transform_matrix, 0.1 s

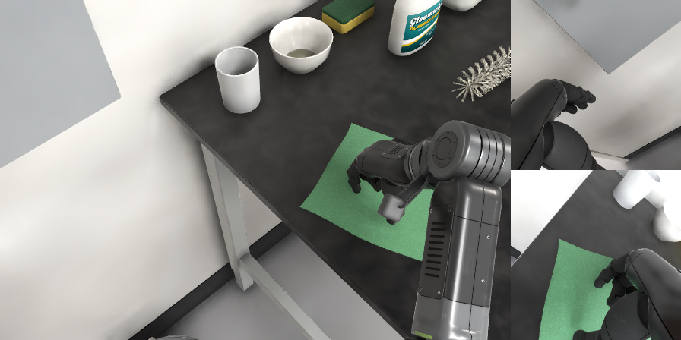R 150 -705 933, -1 0 -100, 100 -3 -1, 38, tips 15 11 125, 15 83 126, 6 44 75, -10 40 67, -21 39 60. L 363 -64 1105, 0 0 -100, -100 0 0, 96, tips 15 12 123, 21 -106 124, 4 -106 125, -13 -107 122, -28 -104 102. Camera -96 -331 1605, 49 -33 -80, -64 -77 -7
right matrix: 0.029 1.000 -0.011 0.150 1.000 -0.029 0.004 -0.705 0.003 -0.011 -1.000 0.933; gripper: 0.038; thumb: 0.015 0.011 0.125; index: 0.015 0.083 0.126; middle: 0.006 0.044 0.075; ring: -0.010 0.040 0.067; little: -0.021 0.039 0.060
left matrix: 0.002 -1.000 0.001 0.363 -1.000 -0.002 0.001 -0.064 -0.001 -0.001 -1.000 1.105; gripper: 0.096; thumb: 0.015 0.012 0.123; index: 0.021 -0.106 0.124; middle: 0.004 -0.106 0.125; ring: -0.013 -0.107 0.122; little: -0.028 -0.104 0.102

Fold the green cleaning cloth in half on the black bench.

right matrix: 0.030 1.000 -0.010 0.151 1.000 -0.030 0.001 -0.705 0.001 -0.010 -1.000 0.918; index: 0.015 0.084 0.126
left matrix: 0.002 -1.000 0.000 0.362 -1.000 -0.002 0.000 -0.064 0.000 0.000 -1.000 1.105
